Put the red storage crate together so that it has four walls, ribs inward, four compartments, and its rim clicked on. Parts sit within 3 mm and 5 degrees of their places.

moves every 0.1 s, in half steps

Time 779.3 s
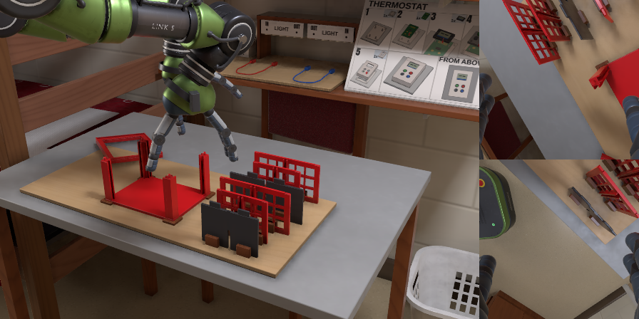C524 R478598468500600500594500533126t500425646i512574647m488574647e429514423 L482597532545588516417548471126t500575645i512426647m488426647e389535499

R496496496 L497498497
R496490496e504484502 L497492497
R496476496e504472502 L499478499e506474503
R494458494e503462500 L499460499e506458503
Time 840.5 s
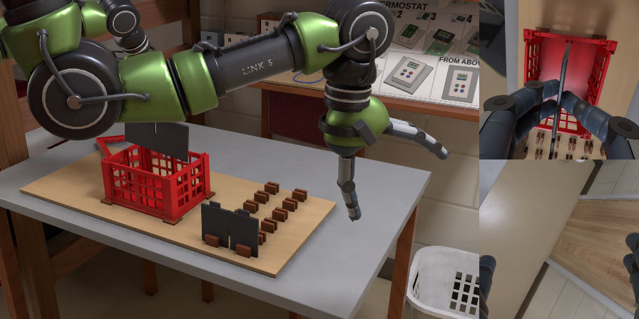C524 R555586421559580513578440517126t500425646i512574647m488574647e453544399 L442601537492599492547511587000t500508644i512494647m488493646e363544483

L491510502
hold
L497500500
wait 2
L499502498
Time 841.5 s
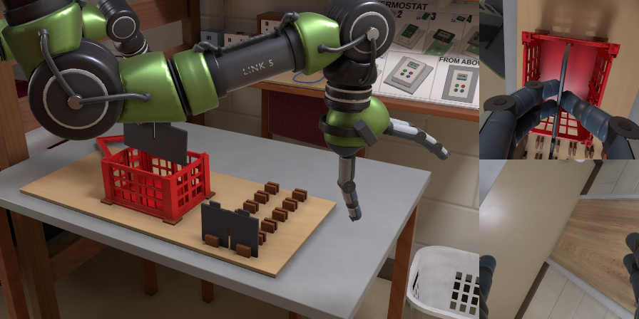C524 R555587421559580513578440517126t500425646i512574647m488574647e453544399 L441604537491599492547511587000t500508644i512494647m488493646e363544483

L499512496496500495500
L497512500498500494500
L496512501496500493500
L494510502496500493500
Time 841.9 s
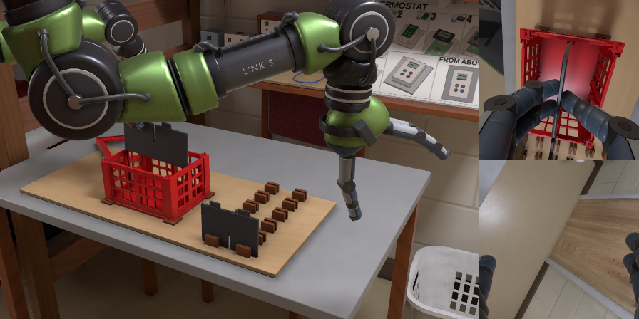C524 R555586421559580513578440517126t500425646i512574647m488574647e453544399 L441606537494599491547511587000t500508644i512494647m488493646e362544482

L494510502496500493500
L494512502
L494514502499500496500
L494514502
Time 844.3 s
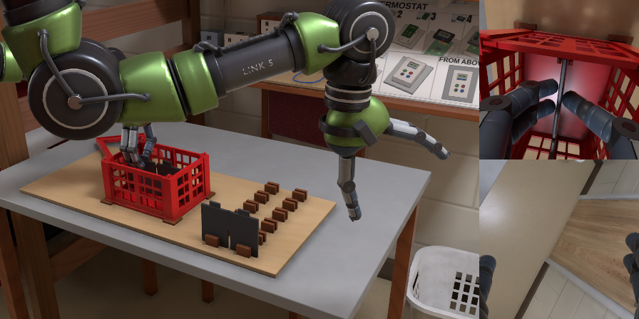C524 R555587421559580513578440517126t500425646i512574647m488574647e453544399 L440630537498599488548511587006t500513644i512490647m488489646e365545482

Lt500512500
Lt500508501i500490500
hold
L499492498m500498500
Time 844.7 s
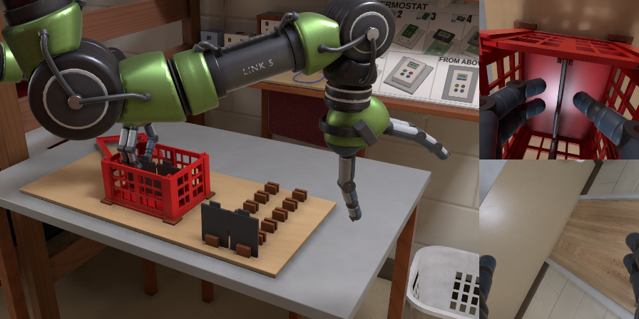C524 R555586421559580513578440517126t500425646i512574647m488574647e453544399 L440630537498599488548511587027t500523645i512478646m488479647e365545482

L499478498
L499454496500498500500
L502428493500492500500
L516420479498474501500
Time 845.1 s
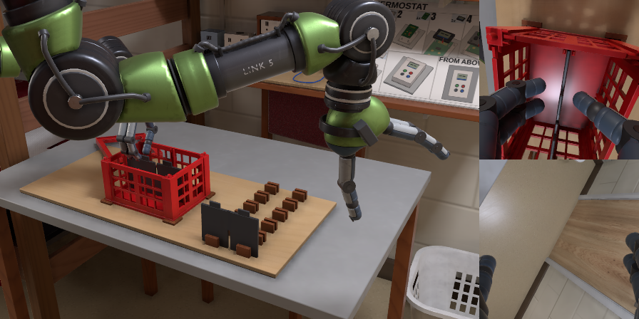C524 R555586421559580513578440517126t500425646i512574647m488574647e453544399 L440622536499599488545511588027t500523645i512478646m488478647e364544481

L533432459498446501500
L552456438498418501500
L569476424498392501500
L580490415496376501500
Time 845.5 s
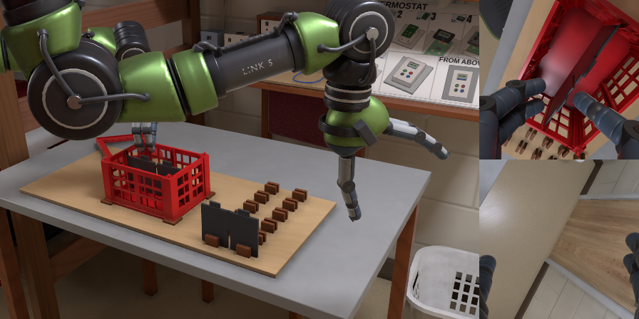C524 R555586421559580513578440517126t500425646i512574647m488574647e453544399 L449615526504599487500513599028t500523645i512478646m488478647e365545488

L586494410489368499500
L587496404479366494500
L584496401473368486500
L581496401472368479500
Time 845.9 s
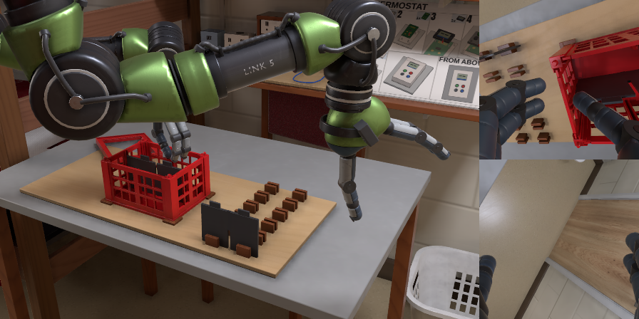C524 R556587421559580513578440517126t500425646i512574647m488574647e453544399 L465615510521597486433525570028t500523645i512478646m488478647e379547495

L583498402474368472500
L584500401480366473500
L584504398486366480500
L586508397491366495500
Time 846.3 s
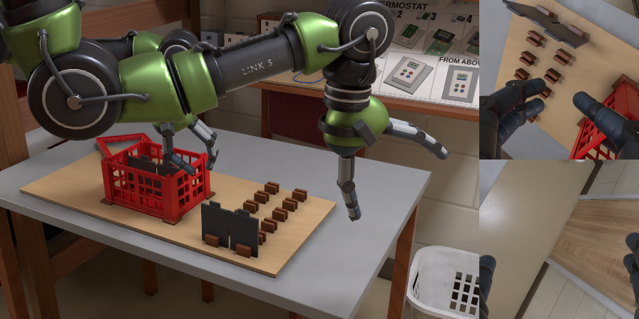C524 R555586421559580513578440517126t500425646i512574647m488574647e453544399 L480615495541591502409541503028t500523645i512478646m488478647e386548495

L589510397489366512500
L590510399485368523500
L587510401479372528500
L574508414475388526500
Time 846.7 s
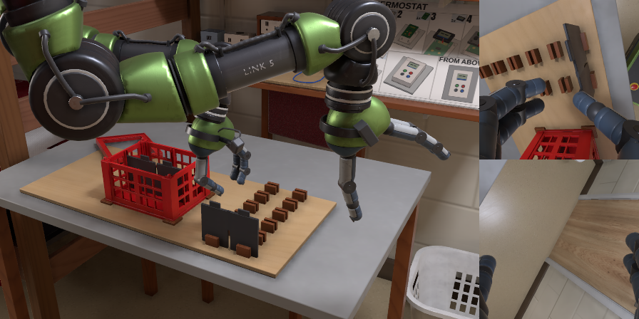C524 R556587421559580513578440517126t500425646i512574647m488574647e453544399 L495617479521596520428529437028t500523645i512478646m488478647e408545492

L555506438475414521500
L533502462479444512500
L514500483485470507500
L505500493
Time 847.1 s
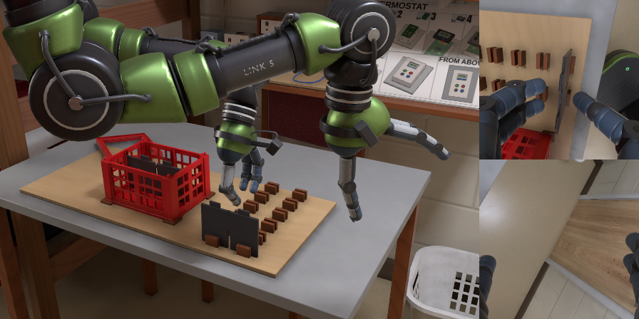C524 R555587421559580513578440517126t500425646i512574647m488574647e453544399 L500618472507599515450516415028t500523645i512478646m488478647e421540490

hold
hold
hold
hold
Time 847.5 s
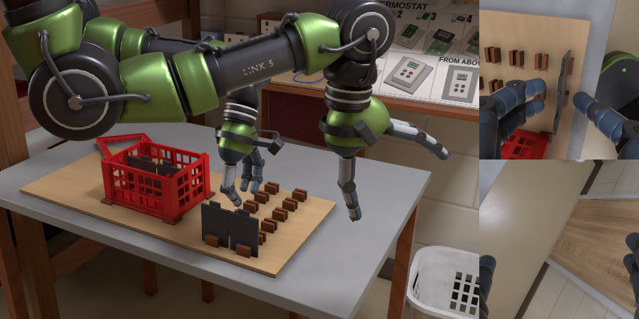C524 R555587421559580513578440517126t500425646i512574647m488574647e453544399 L501618472507599514451515414028t500523645i512478646m488478647e422540491

L498498501
hold
L497498503
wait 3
L497512505
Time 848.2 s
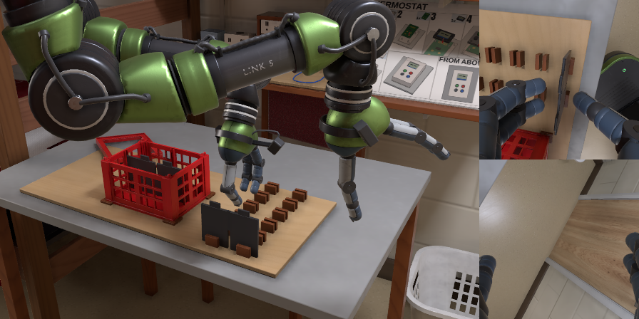C524 R555587421559580513578440517126t500425646i512574647m488574647e453544399 L501618472507599514451515414028t500523645i512478646m488478647e422540491

L495526509500502497500
L495550509
L495568507
L497566503
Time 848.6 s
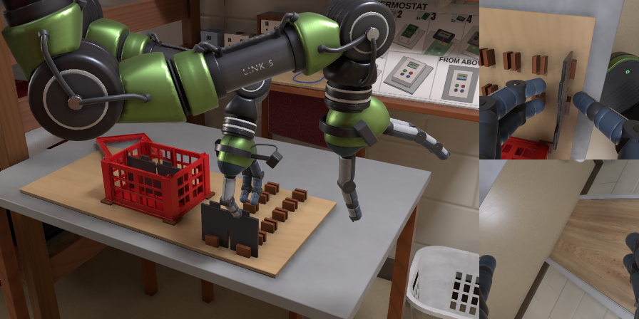C524 R555587421559580513578440517126t500425646i512574647m488574647e453544399 L501626474508599514451516415028t500523645i512478646m488478647e423539491

L497552503500500500500
L498530501
hold
hold
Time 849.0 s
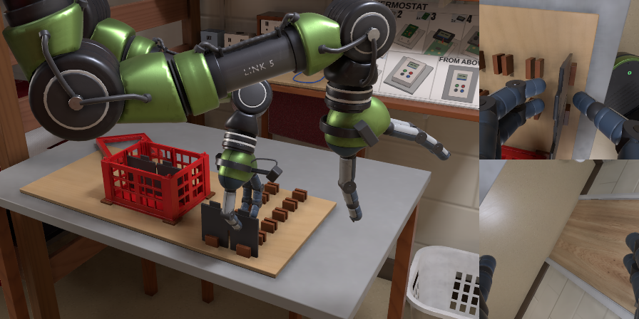C524 R555587421559580513578440517126t500425646i512574647m488574647e453544399 L501632474508599514450516415028t500523645i512478646m488478647e426538490

Lt500496500i500504500m500504500
Lt500495500m500505500
Li500505500
Lt500495500i500505500m500505500
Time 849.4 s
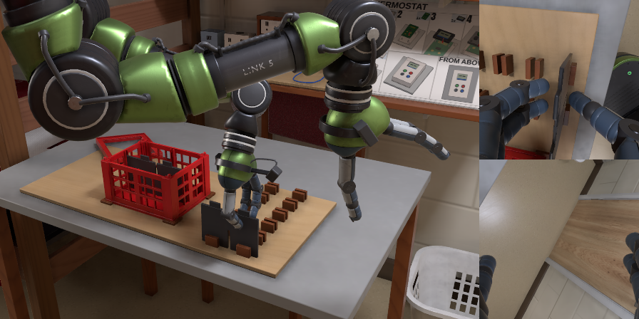C524 R555587421559580513578440517126t500425646i512574647m488574647e453544399 L501632474508599514451516415019t500518645i512482646m488482647e426538490

Lt500495500i500505500m500505500
Lt500495500i500505500m500505500
Lt500495500i500505500m500505500
Lt500495500i500505500m500505500
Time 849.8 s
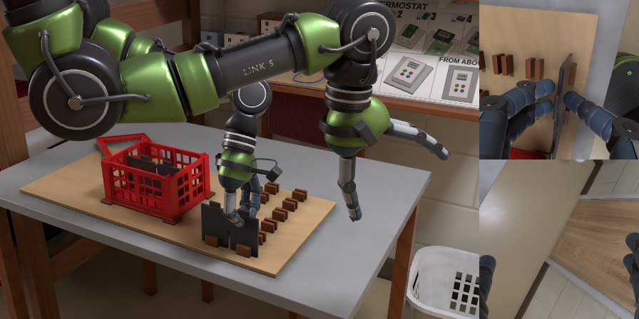C524 R555587421559580513578440517126t500425646i512574647m488574647e453544399 L501632474508599514451516415008t500512645i512488647m488488647e426538490

Lt500495500i500505500m500505500
Lt500495500i500505500m500505500
Lt500495500i500505500m500505500
Lt500495498i500503498m500504498
Lt500486492i500511494m500511494
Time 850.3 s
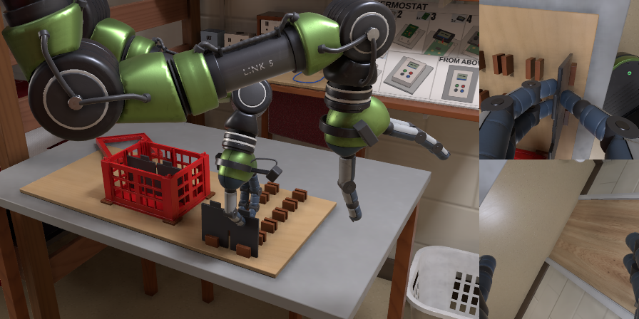C524 R555587421559580513578440517126t500425646i512574647m488574647e453544399 L501632474508599514451516415001t500509646i512491647m488491647e426538490

Lt500477486i500518490m500518490
L498496501t500475484i500520489m500520489
L498482501i500520490m500520490
L497464500t500477486
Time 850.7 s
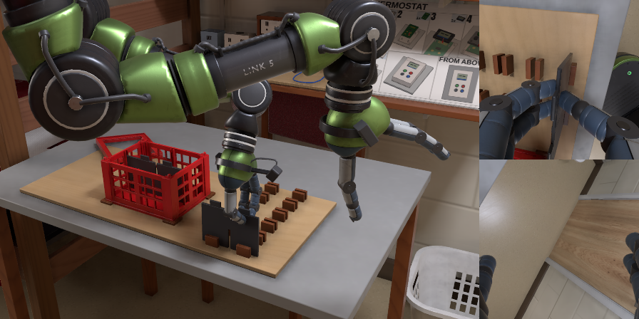C524 R555587421559580513578440517126t500425646i512574647m488574647e453544399 L501631474508599514451516415000t500507644i512492646m488492646e426538491

L496434501
L494406502
L497386503
L496382501
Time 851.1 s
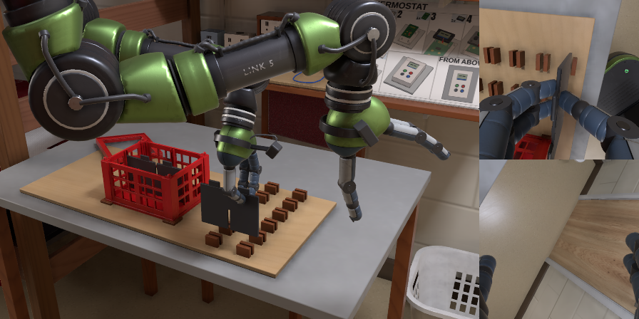C524 R555587421559580513578440517126t500425646i512574647m488574647e453544399 L500618474509599513451516415000t500507644i512492646m488492646e420541491

L497400500
L497426500
L499458498
hold
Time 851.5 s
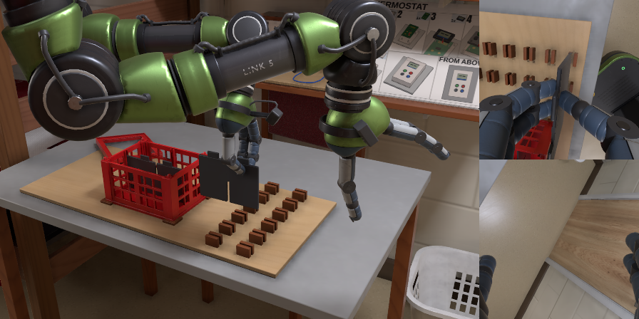C524 R555587421559580513578440517126t500425646i512574647m488574647e453544399 L500604474508599514451516415000t500507644i512492646m488492646e418541491

L497492500
hold
hold
hold
hold
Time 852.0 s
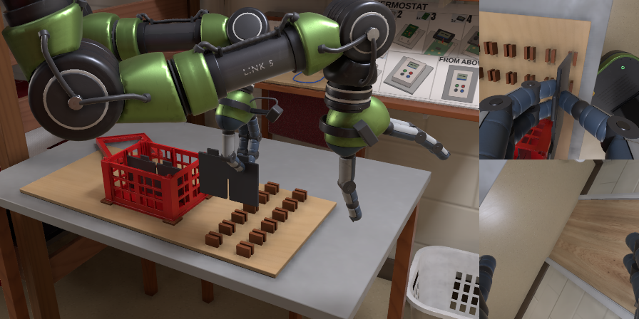C524 R555587421559580513578440517126t500425646i512574647m488574647e453544399 L500603474508599514450516415000t500507644i512492646m488492646e418541491

L489486512500492500500
L478474529500480500500
L455466558500458497500
L435470588502440496500t500478487m500521489
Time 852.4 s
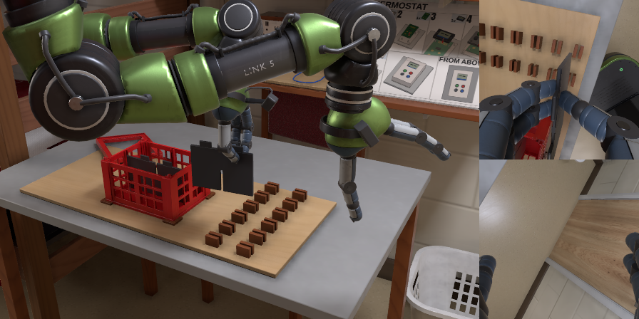C524 R556587421559580513578440517126t500425646i512574647m488574647e453544399 L496600479507599515464516408000t500507644i512492646m488492646e414543493

L419480609501424494500
L413492620501416494500
L409498625503410495500
L409498628503410495500
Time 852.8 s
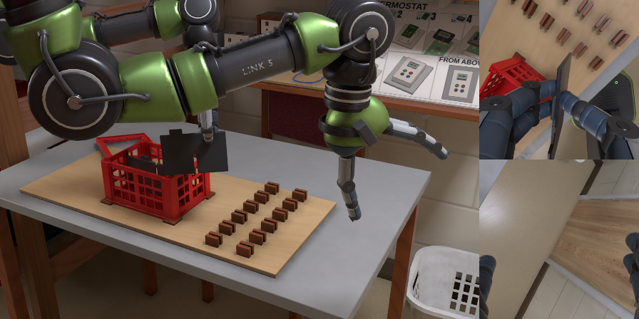C524 R555586421559580513578440517126t500425646i512574647m488574647e453544399 L482598499502598517511517402000t500507644i512492646m488492646e395547496

L409496625506408495500
L407494622506408495500
L404496622507408496500
L404498622507410496500
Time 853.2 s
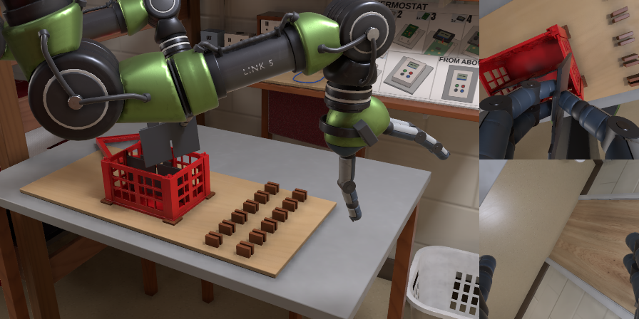C524 R555587421559580513578440517126t500425646i512574647m488574647e453544399 L466598520495598519559518422000t500507644i512492646m488492646e380547494

L413502614507420499500
L427506600507430499500
L450516571506452501500
L469522541506470501500
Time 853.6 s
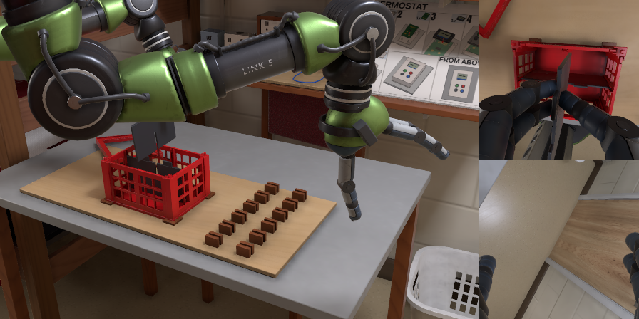C524 R555586421559580513578440517126t500425646i512574647m488574647e453544399 L455599535488598518584519449000t500507644i512492646m488492646e374547489

L484520518
hold
hold
hold
hold
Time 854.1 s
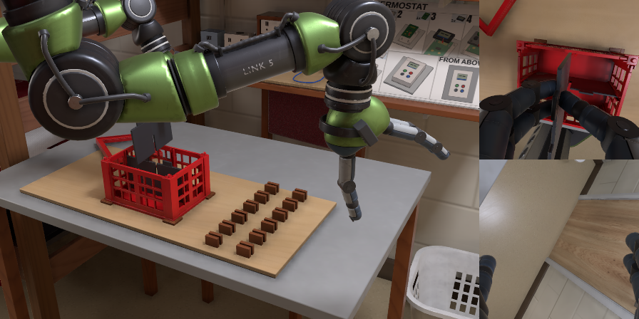C524 R555586421559580513578440517126t500425646i512574647m488574647e453544399 L454601537487597519586520453000t500507644i512492646m488492646e373546488

hold
hold
L499500498
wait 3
L497500497499500498500
L497506497
L497510497497500500500
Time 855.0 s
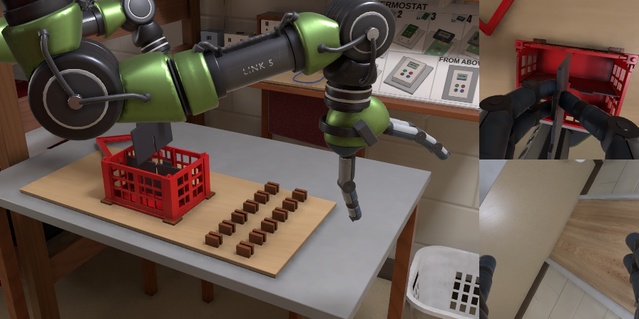C524 R555586421559580513578440517126t500425646i512574647m488574647e453544399 L454602536488598518586520453000t500507644i512492646m488492646e373546488

L497512500
L498512501496500501500
L498514501496500501500
L497514500494500502500
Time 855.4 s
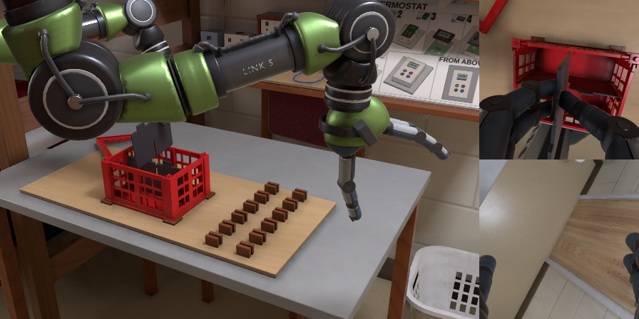C524 R555587421559580513578440517126t500425646i512574647m488574647e453544399 L454604536487598516586519452000t500507644i512492646m488492646e373547488

L496512498493500504500
L498510501491500505500
L501512504491500505500
L502512506491500505500
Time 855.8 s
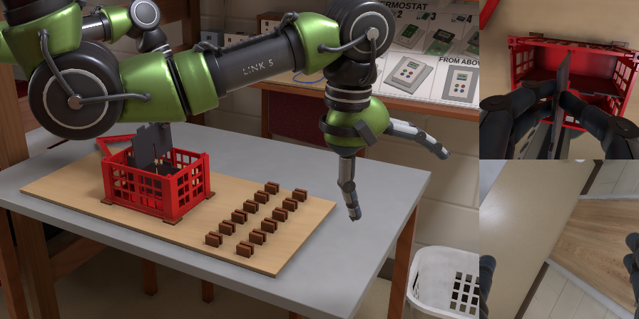C524 R555586421559580513578440517126t500425646i512574647m488574647e453544399 L454607537485598512585519451000t500507644i512492646m488492646e376547489

L502512506491502505500
L501512504t500479488i500521489m500522488
L500512503497500503500
L498512501
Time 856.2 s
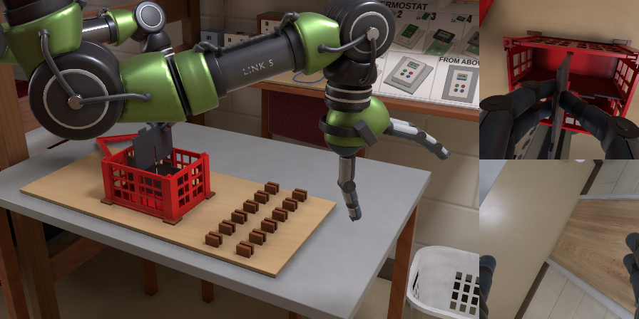C524 R555587421559580513578440517126t500425646i512574647m488574647e453544399 L454609538483598509584519450000t500507644i512492646m488492646e379547491

L498512501498500501500
L498512501
L498510501498500501500
hold
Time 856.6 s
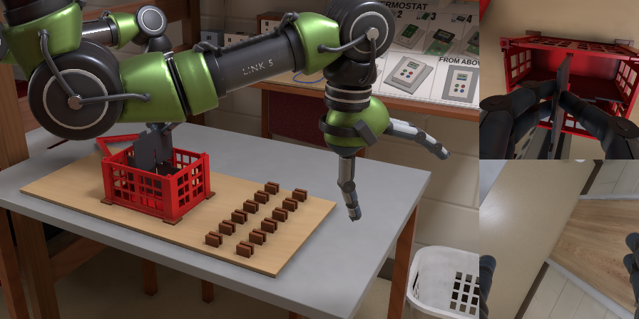C524 R555587421559580513578440517126t500425646i512574647m488574647e453544399 L454611538482598508584520450000t500507644i512492646m488492646e379547491

L500500500
hold
hold
L499500498
L497510500
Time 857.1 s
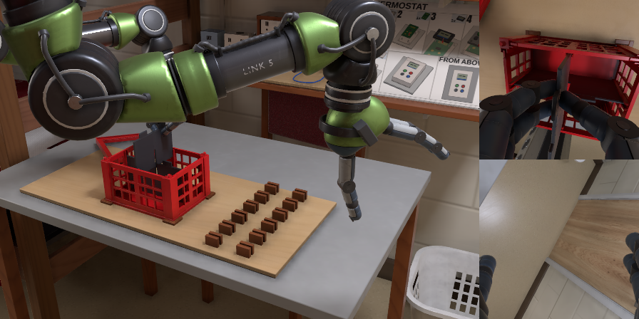C524 R555586421559580513578440517126t500425646i512574647m488574647e453544399 L454611538482598508584520450000t500507644i512492646m488492646e380547492

L497522500
L497546500
L499564498
L497578497
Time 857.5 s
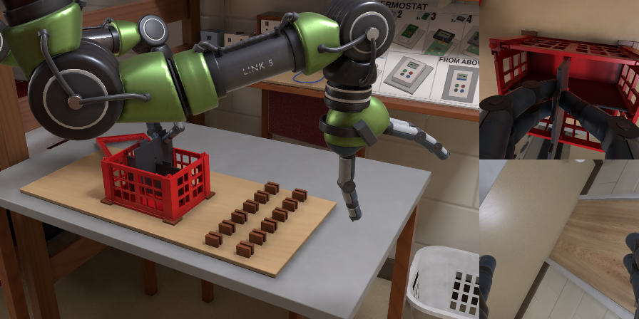C524 R555586421559580513578440517126t500425646i512574647m488574647e453544399 L454617538482598508584520450000t500507644i512492646m488492646e380547492

L497580497
L497566497
L497550497t500484492i500516493m500517492
Lt500494498i500506498m500506498
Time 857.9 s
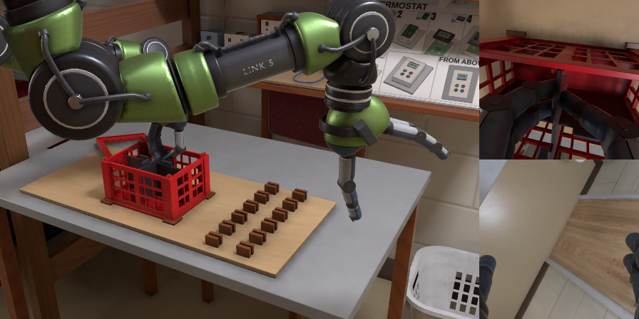C524 R555587421559580513578440517126t500425646i512574647m488574647e453544399 L454629538481598508584520450000t500507644i512492646m488492646e382548494

Lt500501500i500499500m500499500
Lt500502500i500498500m500498500
Lt500503500i500497500m500497500
Lt500504500i500496500m500496500
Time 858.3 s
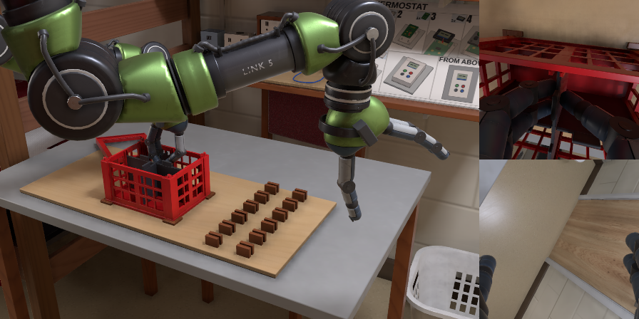C524 R555587421559580513578440517126t500425646i512574647m488574647e453544399 L454631538482598508584520450003t500509645i512489646m488489647e382548494

Lt500514500i500488500m500488500
Li500490500m500490500
Lt500510501m500492500
hold
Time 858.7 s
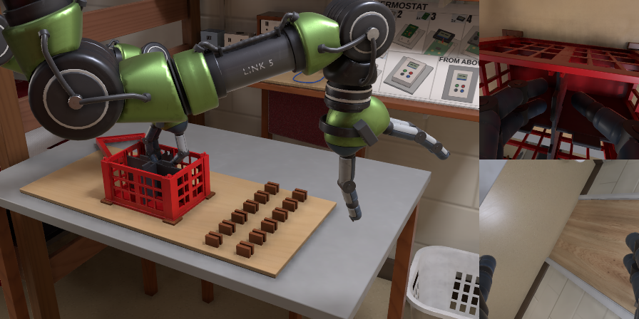C524 R555586421559580513578440517126t500425646i512574647m488574647e453544399 L454631538482598508584520450025t500522645i512480646m488480647e382548494

L499490498
L499478498i500499500
L499454498
L500426500
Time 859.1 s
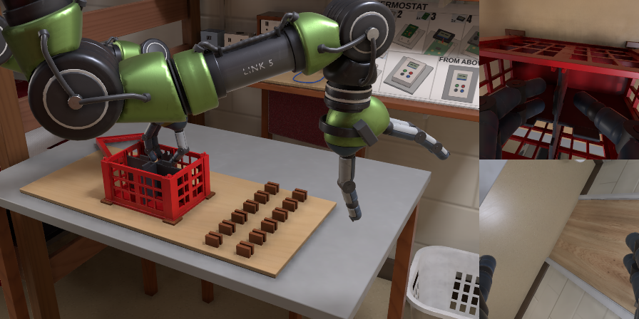C524 R555587421559580513578440517126t500425646i512574647m488574647e453544399 L454628537482598508584520450028t500523646i512478646m488478647e381547493

L498416501
L497424503
L496448501
hold
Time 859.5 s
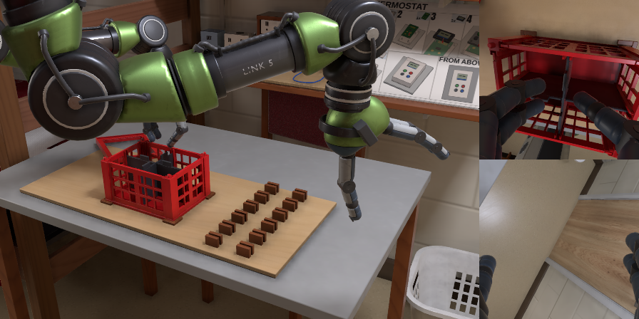C524 R555586421559580513578440517126t500425646i512574647m488574647e453544399 L454615538482598508584519450028t500523646i512478646m488478647e380547492

hold
hold
hold
B500501500
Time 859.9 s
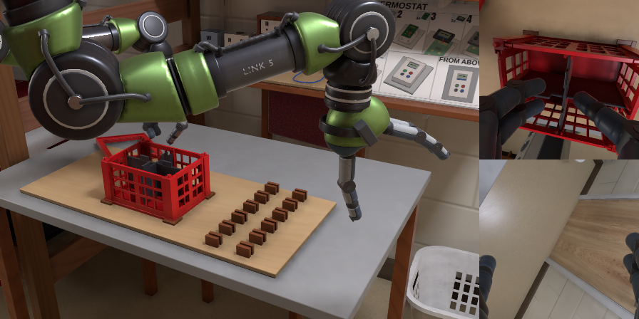C524 R555587421559580513578440517126t500425646i512574647m488574647e453544399 L454614538482598508584520450028t500523646i512478646m488478647e380547492

B495507504
B488519510
B480531516
B473540521
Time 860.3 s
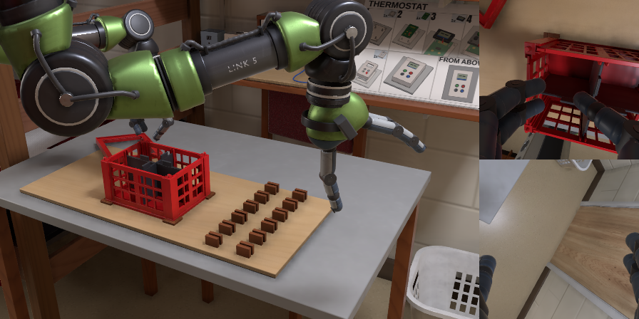C524 R547587433558580515578440519126t500425646i512574647m488574647e446544406 L442614546481598507586520453028t500523646i512478646m488478647e371547496

B469545524
B469546524
B472541522
B478533517
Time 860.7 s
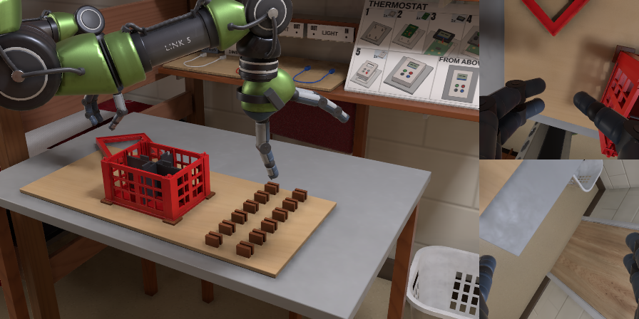C524 R525586458557580518576440525126t500425646i512574647m488574647e428544423 L412614563482598505589519459028t500523646i512478646m488478647e347547507

B486521511
B495508505
hold
hold
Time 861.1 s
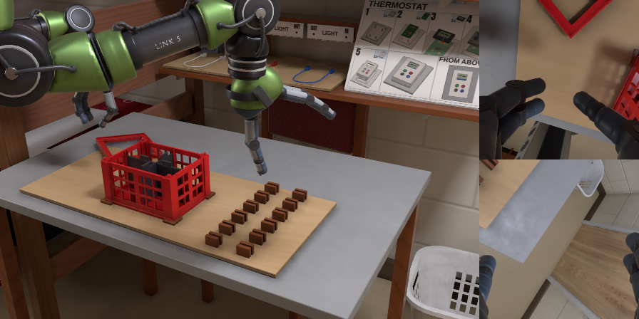C524 R523587461557580520576440526126t500425646i512574647m488574647e424544427 L409614565481598506590520460028t500523646i512478646m488478647e340547510

hold
hold
hold
hold
